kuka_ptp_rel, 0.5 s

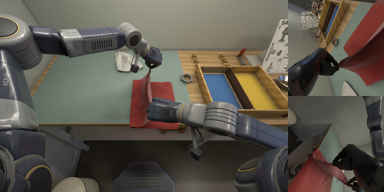R joints 67 62 -98 143 50 -52 -21, 326 -36 1002, 54 17 -83, -1 98 20, 0, tips 14 43 125, 17 49 125, 7 45 63, -10 43 56, -22 42 51. L joints 14 103 -107 73 108 -41 -46, 592 -36 999, 44 12 -89, 0 99 14, 0, tips 13 -44 124, 17 -51 126, 6 -45 62, -11 -43 56, -22 -42 51. Torso joints 580. Base. Head 0 55. Camera 105 -2 1430, 57 0 -82, 0 -100 0

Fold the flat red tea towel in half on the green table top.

R: PTP_REL {A1 0.98, A2 -0.01, A3 -0.64, A4 0.16, A5 0.12, A6 0.69, A7 -0.60}
L: PTP_REL {A1 -0.33, A2 -0.15, A3 0.16, A4 -0.39, A5 0.09, A6 -0.31, A7 0.04}
L: GRIP(0.6)
